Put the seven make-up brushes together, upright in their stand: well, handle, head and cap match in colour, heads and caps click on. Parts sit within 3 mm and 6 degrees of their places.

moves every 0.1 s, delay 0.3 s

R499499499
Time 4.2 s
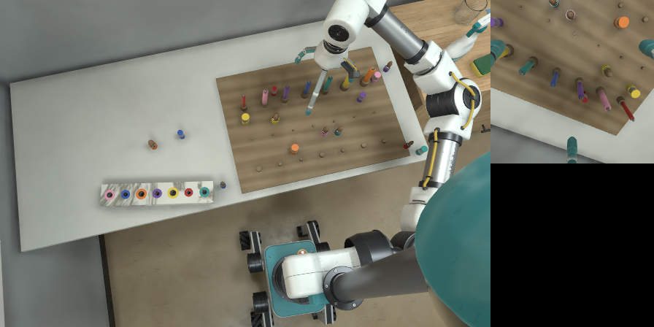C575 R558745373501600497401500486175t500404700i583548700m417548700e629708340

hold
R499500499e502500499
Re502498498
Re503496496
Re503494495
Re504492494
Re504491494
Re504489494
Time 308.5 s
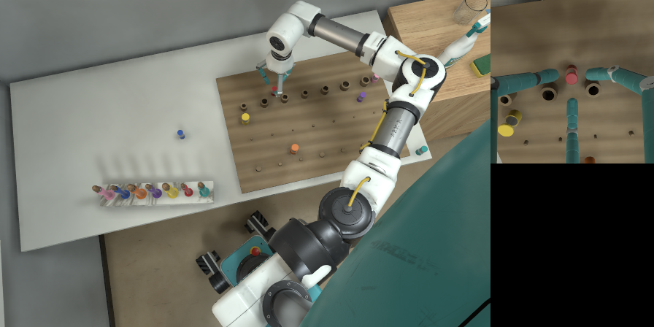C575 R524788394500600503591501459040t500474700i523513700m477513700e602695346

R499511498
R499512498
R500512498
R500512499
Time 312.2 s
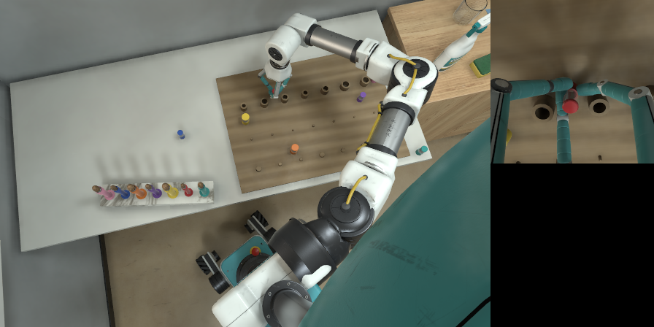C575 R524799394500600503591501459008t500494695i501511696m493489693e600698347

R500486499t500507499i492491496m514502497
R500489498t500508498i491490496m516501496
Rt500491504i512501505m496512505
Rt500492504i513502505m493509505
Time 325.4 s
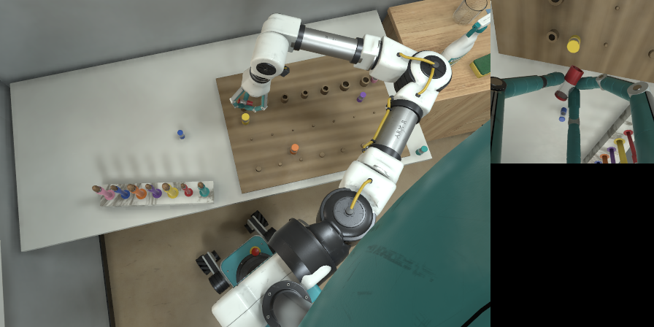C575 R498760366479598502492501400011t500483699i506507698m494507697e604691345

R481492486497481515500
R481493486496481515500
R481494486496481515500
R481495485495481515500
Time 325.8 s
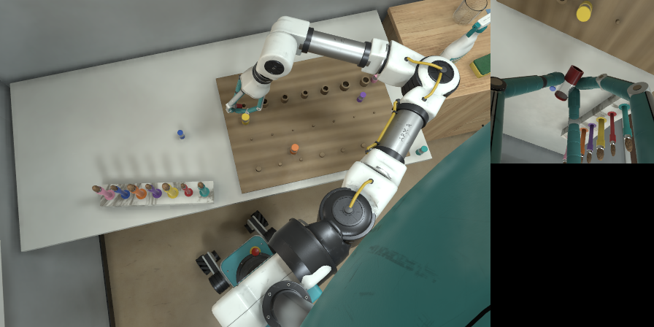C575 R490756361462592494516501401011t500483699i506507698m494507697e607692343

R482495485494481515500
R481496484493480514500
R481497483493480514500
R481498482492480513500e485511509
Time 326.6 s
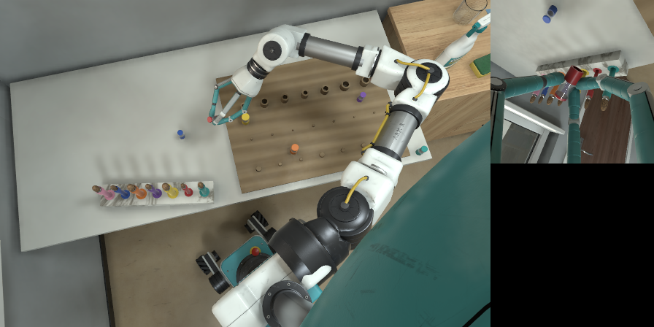C575 R474752348444573460558501419011t500483699i506507698m494506697e602698346

R482501480489481510500
R482502479488481509500
R483501479488480509500
R483502478487480508500
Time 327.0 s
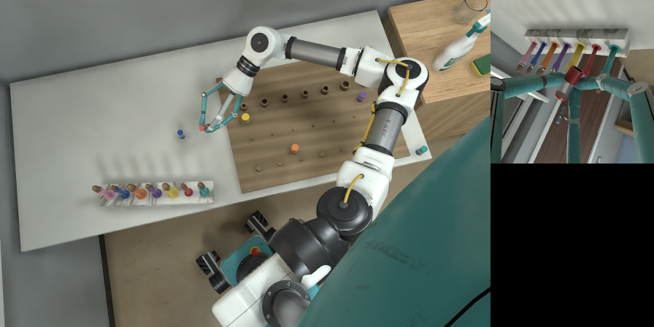C575 R468751340446559440575501434011t500483699i506507698m494506697e592705351

R484502478487480507500
R484502478486481506500
R484502478486481505500
R485502476486483504500
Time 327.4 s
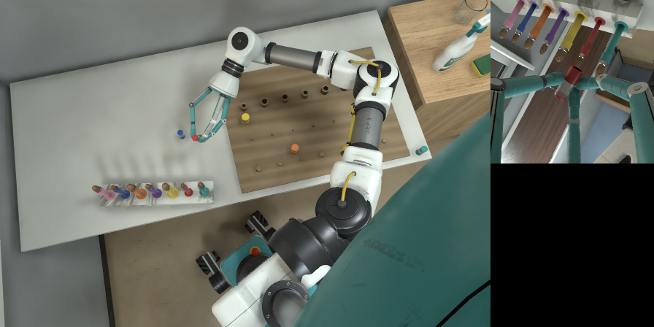C575 R463751331457543421588501453011t500483699i506507698m494506697e577714355

R486503475486486504500
R488504474486491503500
R490505475486495503500
R492506474485498503500
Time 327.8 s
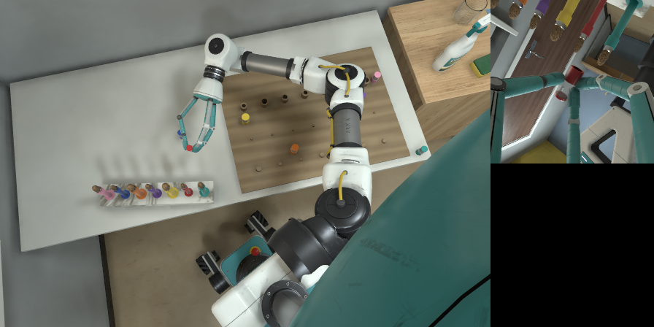C575 R458750323474527407596501473011t500483699i505507698m494506697e560722355

R492506474486500503500
R493506473490500502500
R493504473
R494502476
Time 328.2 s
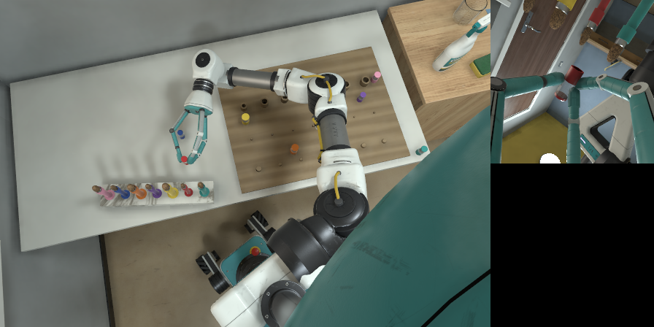C575 R455751314479509403598501479011t500483699i505507698m494506697e555730352

R495502479
R496501484
R498501487
R499500491
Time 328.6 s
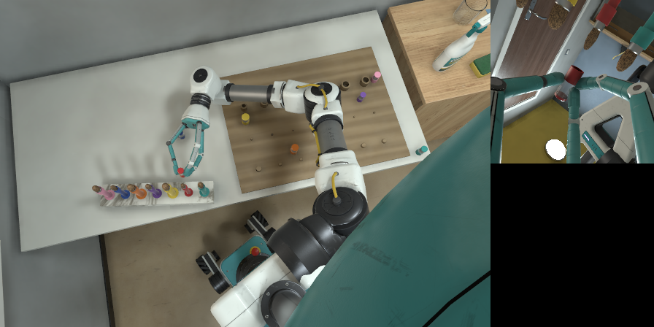C575 R452752306479502402598501479011t500483699i505507698m494506697e554734350

hold
hold
hold
R500500498501500500500
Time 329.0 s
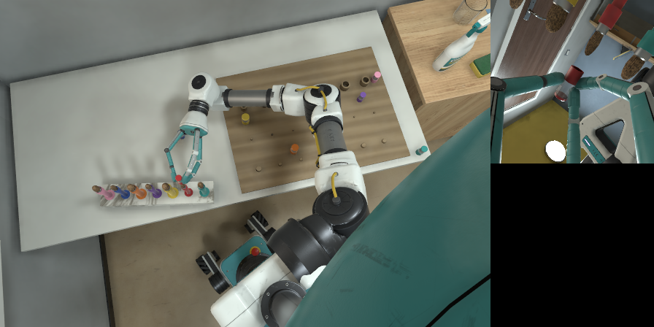C575 R452752302479502402598501479011t500483699i505507698m494506697e555735350

R500502498502500500500
R500505498i497492498m502495499
R499507498502500499500
R500508498
R500508498e499498500
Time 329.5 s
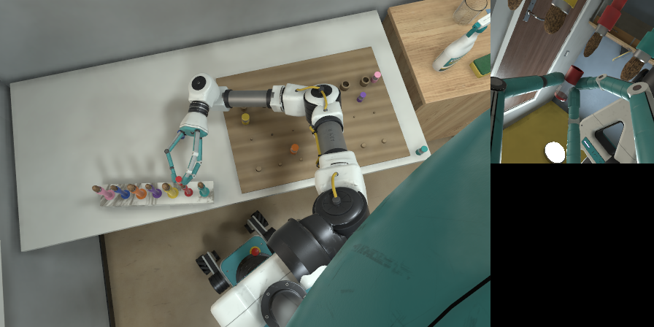C575 R452753302479504402598501479011t500483699i505507698m494506697e555735350

R500508498501500500500
R499508498i496494498m503495499
R499507498
R500506498
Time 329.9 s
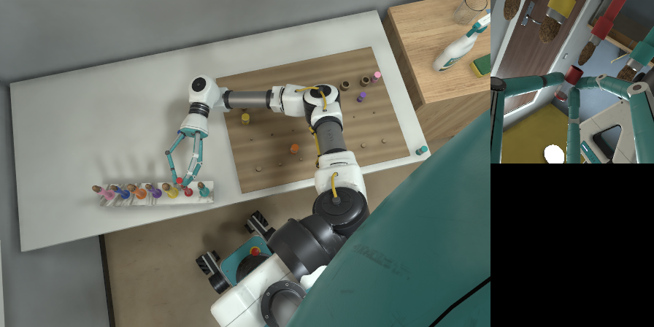C575 R452757302479505402598501479011t500482699i506507698m494506697e554735350

hold
hold
hold
R500500499
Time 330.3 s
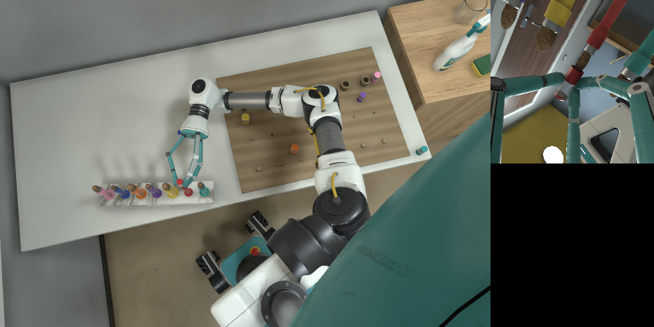C575 R452759301479505402598501479011t500482699i506507698m494506698e553735349

R500501499
R500504499
R500506498
R500507498
R499506499
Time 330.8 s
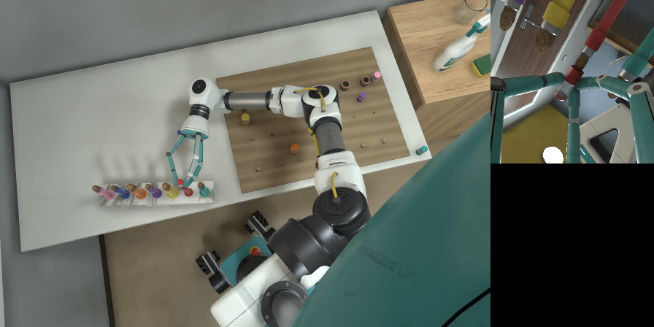C575 R452760302479505402598501479011t500482699i506507698m494506698e553736349

R499506499
R500505499
R500505498
R500504498
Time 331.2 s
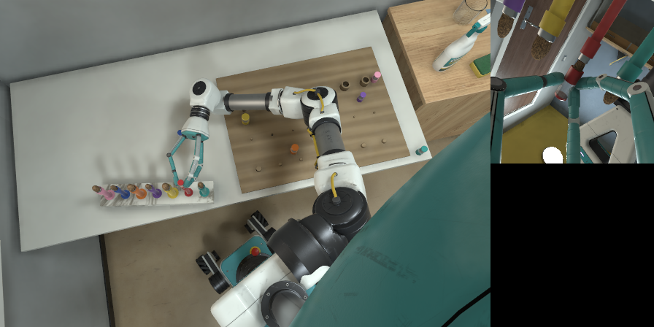C575 R451762302479505402598501479011t500482699i506507698m494506698e553737349

R500503498
R500503499
R500503499
R500503498
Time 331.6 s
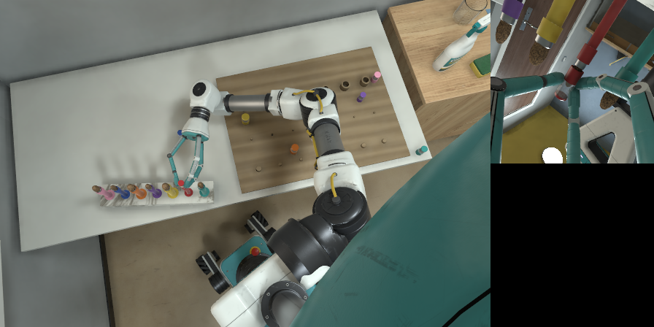C575 R451764302479505402598501479011t500482699i506507698m494506698e552737348

hold
hold
hold
Rt500508498i496493498m504495498
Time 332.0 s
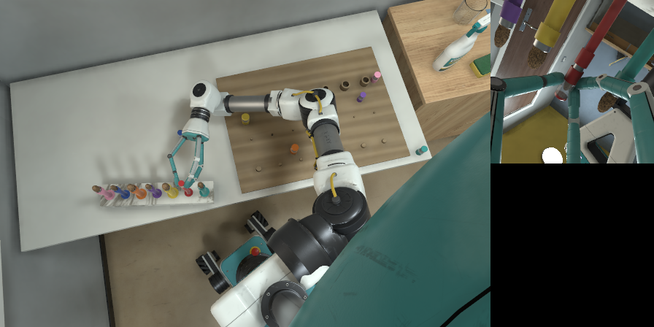C575 R451765302479505402598501479011t500482699i506507698m494506698e552738348

R500500499t500506498i497495498m503496498
Rt500502499i499498499m501499499
Rt500499500i501500500m499500500
Rt500499500i501501500m498501500
Rt500499500i502501500m498501500
